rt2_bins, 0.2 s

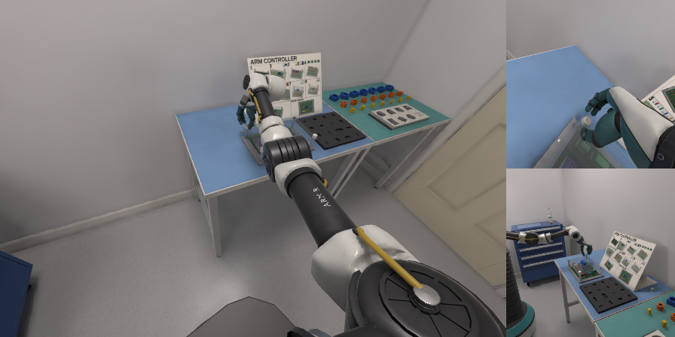R 703 -476 88, 0 0 -100, 100 6 0, 32, tips 15 23 124, 24 70 125, 6 70 125, -10 40 66, -22 39 59. Base. Head -36 40. Camera 136 -54 574, 51 -45 -73, -58 -81 9

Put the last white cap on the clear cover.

0 128 128 132 128 128 128 171 128 128 128 128 128 128 128 128 128 128 128 128 128 128 128 128 128 128 128 128
